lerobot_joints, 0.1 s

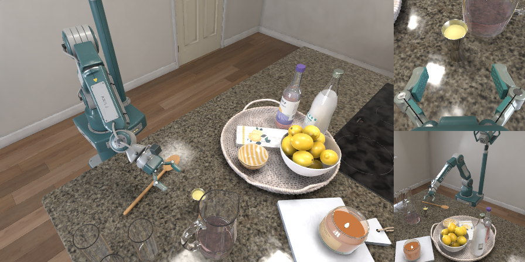R joints 14 23 108 -71 -29 -127, 648 -59 115, 85 26 -46, 30 -95 0, 70. Base. Camera 1030 -324 776, -52 50 -70, 70 71 -1
{"j1.pos": 13.8, "j2.pos": 22.8, "j3.pos": 108.2, "j4.pos": -71.0, "j5.pos": -29.0, "j6.pos": -127.0, "grip.pos": 100, "forward.pos": 0.0, "left.pos": 0.0, "turn_left.pos": 0.0}

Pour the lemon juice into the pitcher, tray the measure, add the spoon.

{"j1.pos": 12.3, "j2.pos": 27.3, "j3.pos": 105.9, "j4.pos": -65.3, "j5.pos": -28.7, "j6.pos": -132.2, "grip.pos": 100, "forward.pos": 0.1, "left.pos": -0.1, "turn_left.pos": 0.0}
